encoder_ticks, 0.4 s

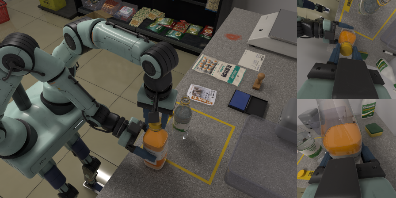R joints -68 48 -36 120 37 -45 -10, 483 86 93, 95 13 -30, 14 -99 -1, 76. L joints -36 39 -29 49 -3 97 115, 477 85 238, -1 1 -100, 97 22 -1, 39. Torso joints 340. Camera 668 -279 793, -34 57 -75, 86 51 0
1279,2598,1638,3416,2474,1536,1939,76,1643,2496,1721,2602,2014,3150,3351,39,340

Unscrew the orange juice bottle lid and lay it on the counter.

1280,2598,1638,3412,2473,1545,1935,69,1628,2496,1688,2600,2041,3143,3532,29,340
